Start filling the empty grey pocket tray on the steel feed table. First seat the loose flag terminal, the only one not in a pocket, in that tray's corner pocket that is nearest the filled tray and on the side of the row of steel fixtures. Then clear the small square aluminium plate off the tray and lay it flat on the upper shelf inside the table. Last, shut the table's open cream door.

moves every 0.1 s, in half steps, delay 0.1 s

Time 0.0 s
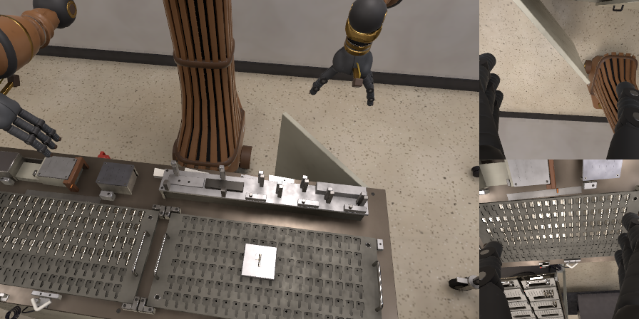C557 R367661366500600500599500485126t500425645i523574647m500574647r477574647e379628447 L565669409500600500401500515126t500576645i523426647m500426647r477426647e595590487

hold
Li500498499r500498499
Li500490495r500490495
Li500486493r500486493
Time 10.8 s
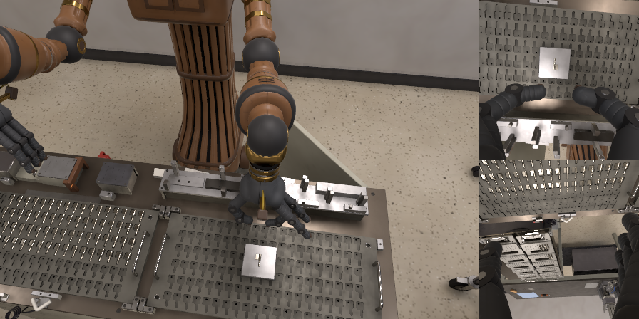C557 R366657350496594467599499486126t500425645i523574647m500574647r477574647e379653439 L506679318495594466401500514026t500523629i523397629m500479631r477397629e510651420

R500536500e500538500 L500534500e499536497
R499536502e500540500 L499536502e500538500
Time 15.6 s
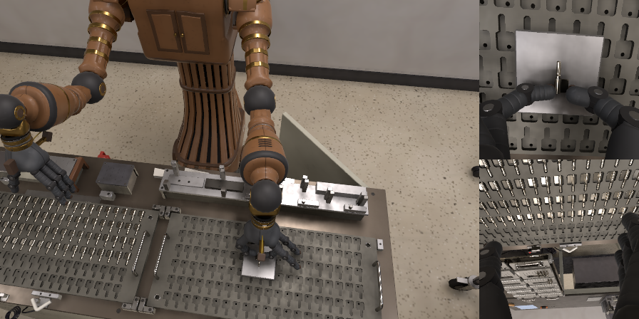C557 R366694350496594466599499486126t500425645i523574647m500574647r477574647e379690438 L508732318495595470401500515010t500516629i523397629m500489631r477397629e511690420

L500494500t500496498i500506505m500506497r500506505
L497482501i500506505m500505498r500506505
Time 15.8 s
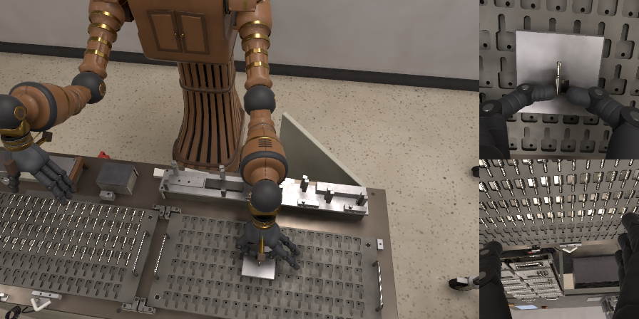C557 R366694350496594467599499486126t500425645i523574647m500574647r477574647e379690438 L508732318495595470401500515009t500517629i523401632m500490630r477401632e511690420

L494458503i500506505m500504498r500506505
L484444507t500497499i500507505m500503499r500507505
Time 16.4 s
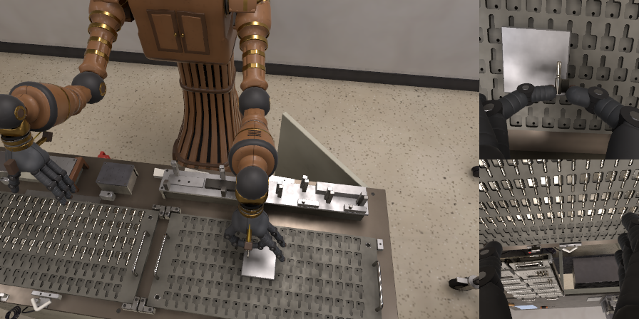C557 R366694350496594467599499486126t500425645i523574647m500574647r477574647e379690438 L495722324496595469401501515009t500516629i523410639m500490630r477410639e502697423

L399504548t500497498
L401504547499500497500
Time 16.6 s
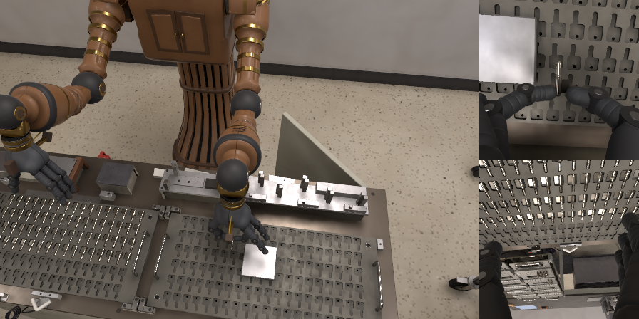C557 R366694350496594467599499486126t500425645i523574647m500574647r477574647e379690438 L487723327497595469401502515009t500516629i523410639m500490630r477410639e499699425

L408508548
L415512548501500498500
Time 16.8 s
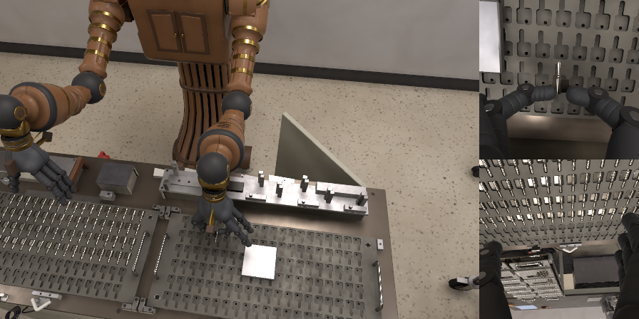C557 R366694350496594467599499486126t500425645i523574647m500574647r477574647e379690438 L476723333497595469401502515009t500516629i523410639m500490630r477410639e491703428

L427520546502500497500
L440528544
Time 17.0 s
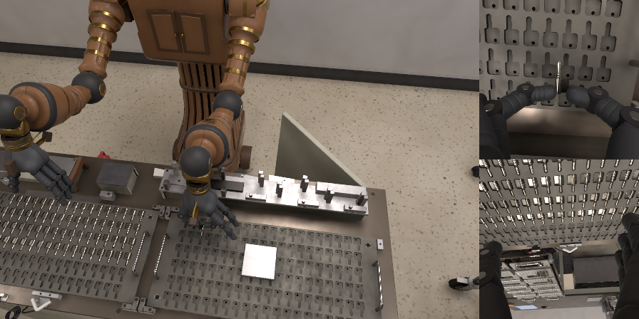C557 R366694350496594467599499486126t500425645i523574647m500574647r477574647e379690438 L467725338498595469401503515009t500516629i523410639m500490630r477410639e484706432

L451534541499502497500
L460532537
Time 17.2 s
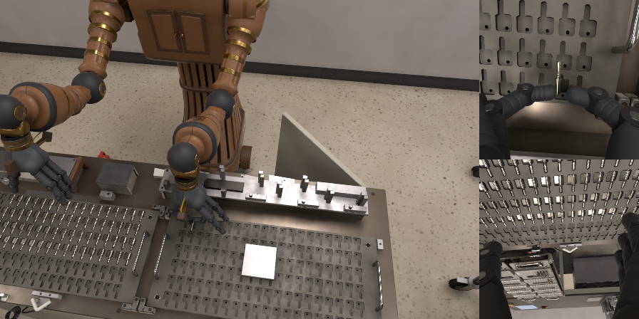C557 R366694350496594467599499486126t500425645i523574647m500574647r477574647e379690438 L460728343499595469401504515009t500516629i523410639m500490630r477410639e479710436

L477518524
hold
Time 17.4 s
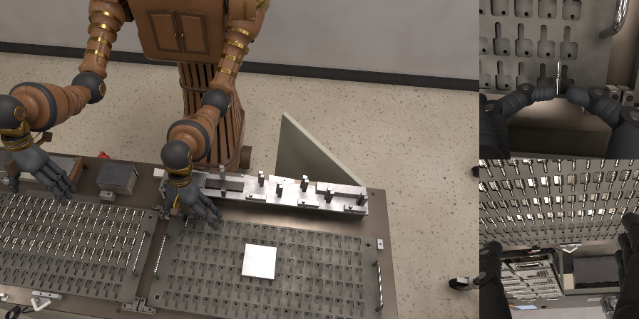C557 R366694350496594467599499486126t500425645i523574647m500574647r477574647e379690438 L455732348500595469401505516009t500516629i523410639m500490630r477410639e474714441

hold
L501500498
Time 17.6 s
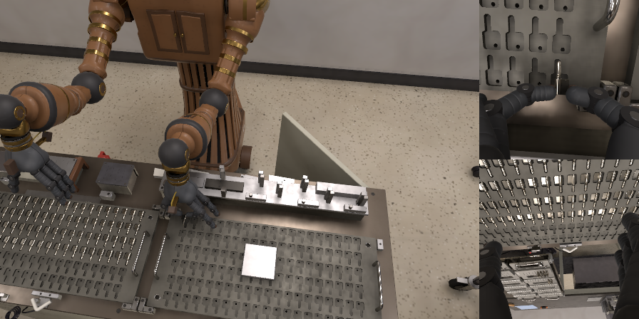C557 R366694350496594467599499486126t500425645i523574647m500574647r477574647e379690438 L455732348500595469401505516009t500516629i523410639m500490630r477410639e474713441

L500500500500502500500
L502504501500504500500
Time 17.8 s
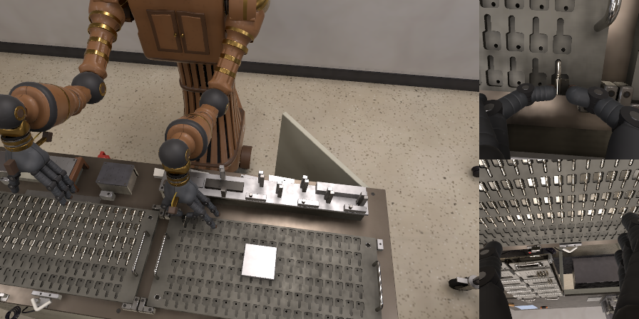C557 R366694350496594467599499486126t500425645i523574647m500574647r477574647e379690438 L455732348500595469401505516009t500516629i523410639m500490630r477410639e474713441

L506510501500506500500
L504514500
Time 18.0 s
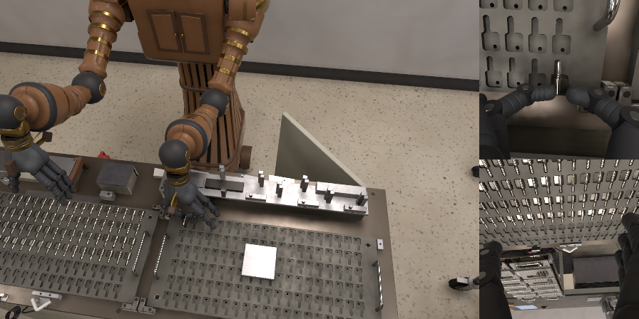C557 R366694350496594467599499486126t500425645i523574647m500574647r477574647e379690438 L455733348499595469402505518009t500516629i523410639m500490630r477410639e475714441

L502512501
L499510502
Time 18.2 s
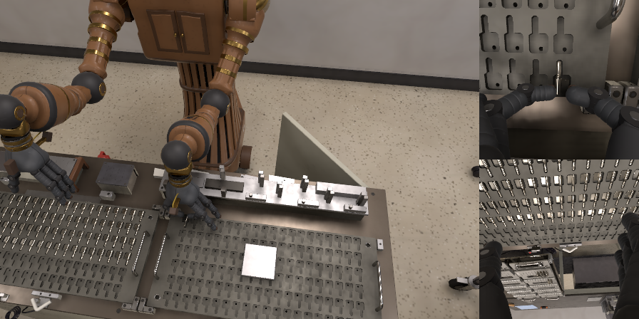C557 R366694350496594467599499486126t500425645i523574647m500574647r477574647e378690438 L455734348499595469402505519009t500516629i523410639m500490630r477410639e475715442

L500508500
L500506500m500503499
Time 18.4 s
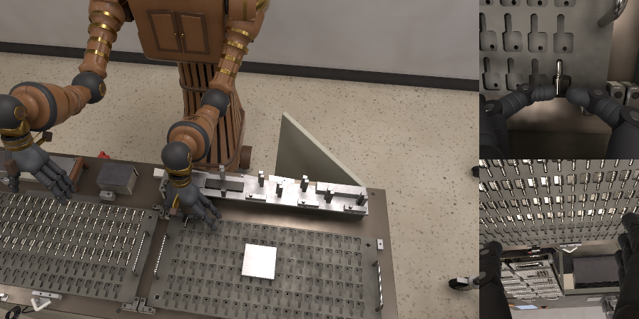C557 R366694350496594466599499486126t500425645i523574647m500574647r477574647e378690438 L455735348499595469402506519009t500516629i523410639m500489630r477409638e475715442

L500506500t500498498m500502499
Lt500499500m500501500r500501500
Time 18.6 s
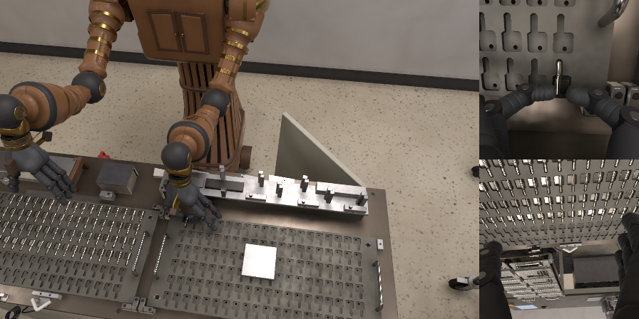C557 R366694350496594466599499486126t500425645i523574647m500574647r477574647e378690438 L455735348499595469402505519009t500516629i523410639m500489631r477408638e475715442

Lt500501500m500499500r500501500
Lt500503500m500498500r500500501
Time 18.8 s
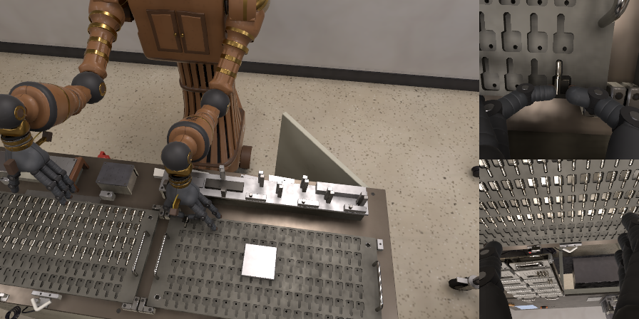C557 R366694350496594466599499486126t500425645i523574647m500574647r477574647e378690438 L455735348499595469402505519009t500516629i523410639m500489631r477408638e475715442

Lt500504500m500496500r500501501
Lt500506501m500495500r500501501
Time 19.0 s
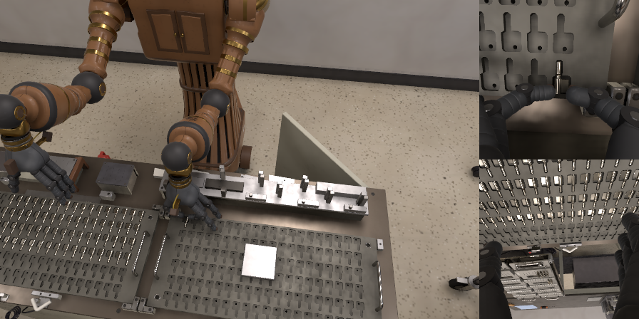C557 R366694350496594467599499486126t500425645i523574647m500574647r477574647e378690438 L455735348499595469402505519011t500517629i523410639m500488631r477408637e475715442

Lt500506501i500494496m500494500r500496497
Lt500506501i500491493r500494496
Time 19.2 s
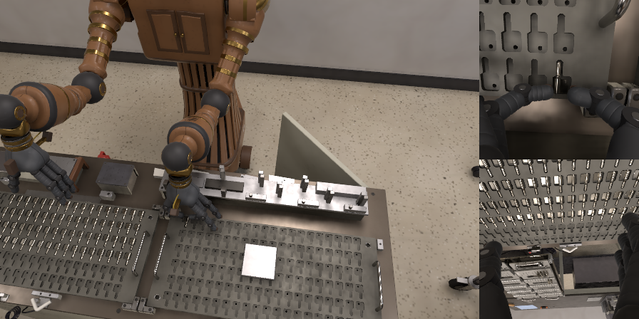C557 R366694350496594467599499486126t500425645i523574647m500574647r477574647e379690438 L455735348499595469402505518016t500519629i523410639m500485631r477408637e475715442

Li500490493r500493495
Lt500505501i500493494r500493494
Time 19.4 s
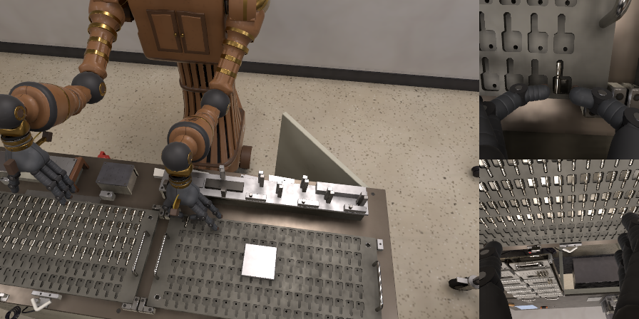C557 R366694350496594467599499486126t500425645i523574647m500574647r477574647e379690438 L455735348499595469402505518021t500520628i523404635m500482631r477403634e475715442

Li500495496r500494494
Lr500497497
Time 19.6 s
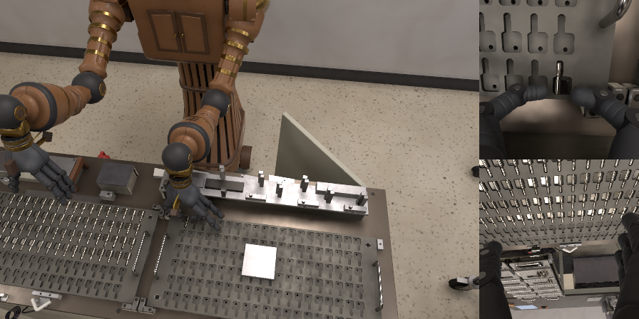C557 R366694350496594467599499486126t500425645i523574647m500574647r477574647e379690438 L455735348499595469402505519022t500522628i523400631m500482631r477400632e475715442

Lt500503502
Lr500498498
hold
L499498502t500507502m500495500
L501476498500498500500t500508502
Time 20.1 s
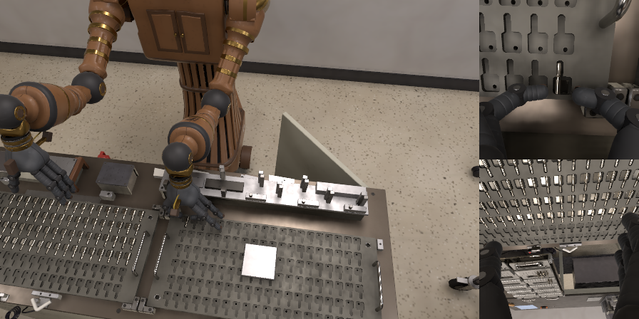C557 R366694350496594467599499486126t500425645i523574647m500574647r477574647e379690438 L455735348499595469402505519023t500523628i523397629m500482631r477401633e475715442

L509450492501494503500t500508502r500497498
L536444474501494503500t500511502m500490500
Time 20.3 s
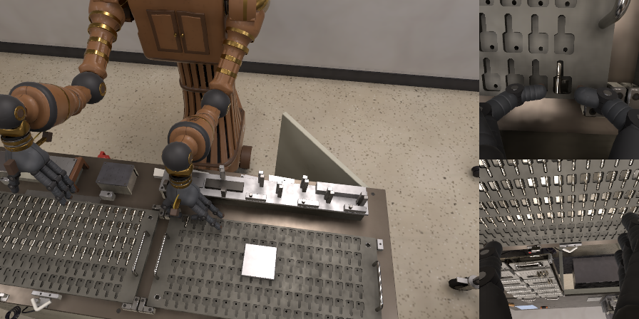C557 R366694350496594467599499486126t500425645i523574647m500574647r477574647e379690438 L456734347499595469402505518030t500526630i523398629m500478631r477402633e475714441

L562454460499496502500t500510507m500482511r500496496
L580468449498498503500t500518514m500480515
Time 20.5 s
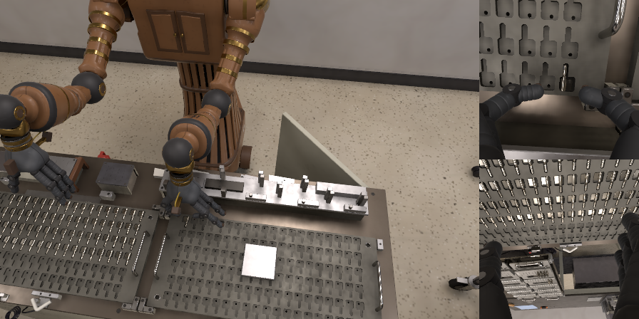C557 R366694350496594466599499486126t500425645i523574647m500574647r477574647e379690438 L459727345499595469401504516038t500531631i523398629m500476631r477400632e478711437

L585478445t500523513m500473513
L586486446498500503500t500528508m500477506
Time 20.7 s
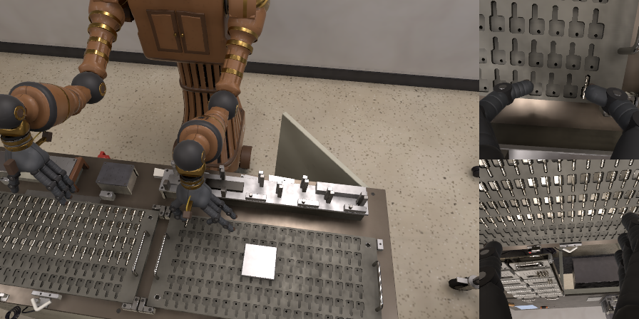C557 R366694350496594466599499486126t500425645i523574647m500574647r477574647e378690438 L467724340498595468401503515060t500539637i523398629m500461641r477399630e484708433

L588490447t500519503m500481502
L591494451
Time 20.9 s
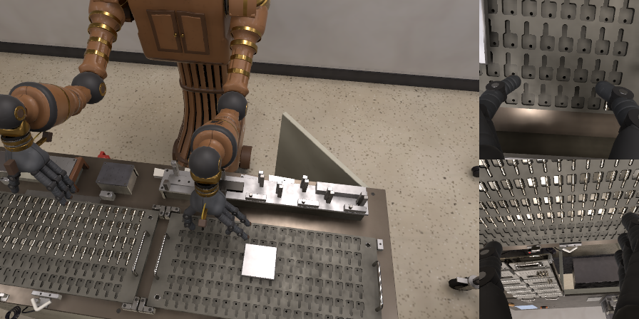C557 R366694350496594466599499486126t500425645i523574647m500574647r477574647e378690438 L479722332497595468401501515099t500559645i523398629m500443647r477398629e495702426

L592496452497500501500t500505500
L590498452496500502500
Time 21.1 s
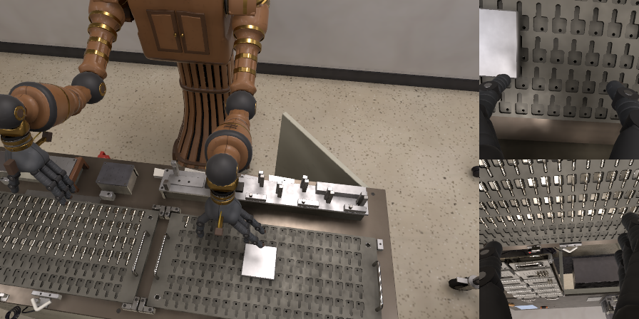C557 R366694350496594466599499486126t500425645i523574647m500574647r477574647e378690438 L489722326496595468401501515112t500566645i523398629m500436647r477398629e502697424

L583498456
L571500465
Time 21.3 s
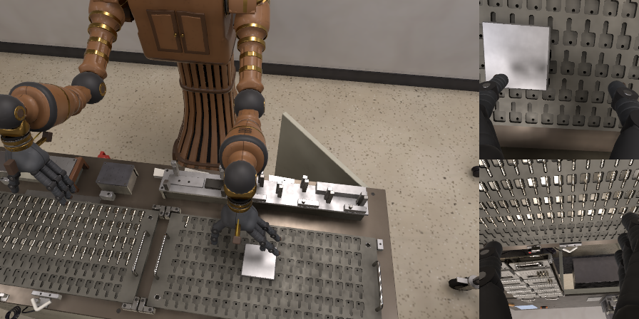C557 R366694350496594466599499486126t500425645i523574647m500574647r477574647e378690438 L499722321495594467401500515114t500567645i523398629m500435647r477398629e507692421

L554500474497500501500
L530498485
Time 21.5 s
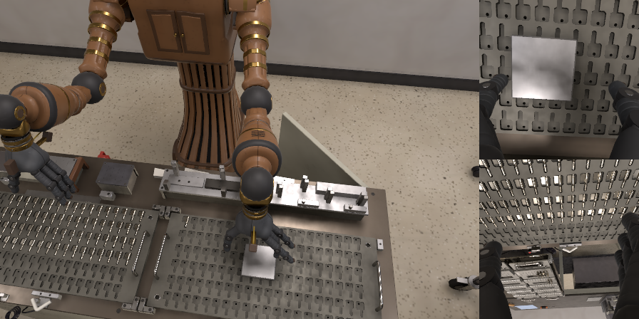C557 R366694350496594466599499486126t500425645i523574647m500574647r477574647e378690438 L504722318495594467401500515114t500567645i523398629m500435647r477398629e509690420

L510498494
hold
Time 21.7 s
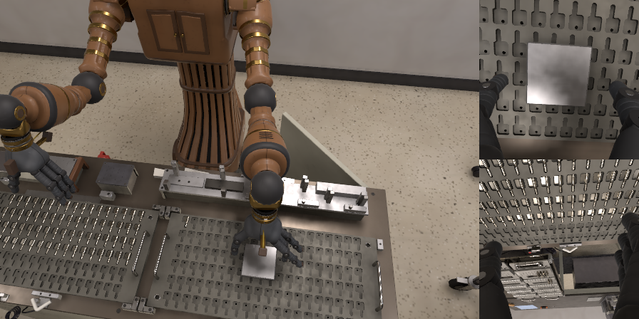C557 R366694350496594467599499486126t500425645i523574647m500574647r477574647e378690438 L508722316495594466401500515114t500567645i523398629m500435647r477398629e511687419

hold
L499518502
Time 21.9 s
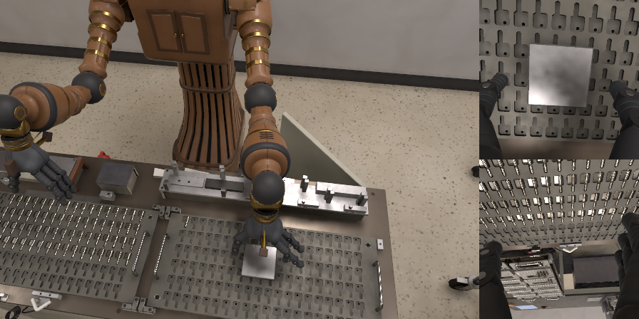C557 R366694350496594467599499486126t500425645i523574647m500574647r477574647e378690438 L508722316495594466401500515114t500567645i523398629m500435647r477398629e511687419

L500534500
L500536500
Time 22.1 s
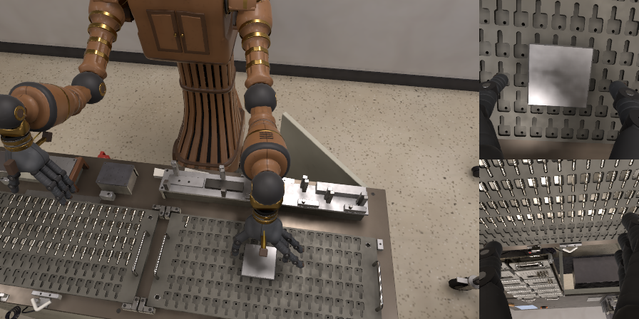C557 R366694350496594467599499486126t500425645i523574647m500574647r477574647e378690438 L508723316495594466401500515114t500567645i523398629m500435647r477398629e511688419

L500530500
L499526502
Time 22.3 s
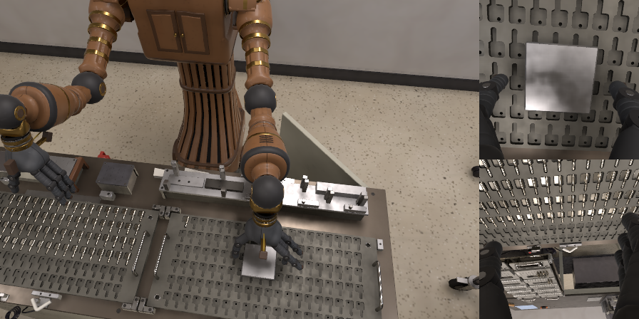C557 R366694350496594467599499486126t500425645i523574647m500574647r477574647e379690438 L508728316495594466401500515114t500567645i523398629m500435647r477398629e511689420

L501522503
L502512501
